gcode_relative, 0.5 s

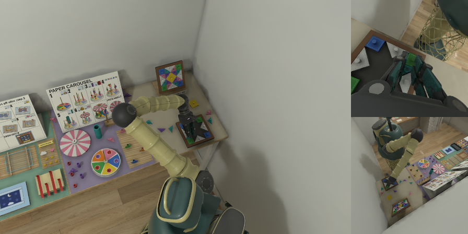R 261 -545 862, -55 28 -79, 46 89 0, 20. Base. Camera 63 311 2452, 18 -49 -85, -87 -49 10

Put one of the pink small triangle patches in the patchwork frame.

G91 G1 X77.9 Y-24.6 Z28.4 A-0.6 B-1.9 C9.4 S24.6
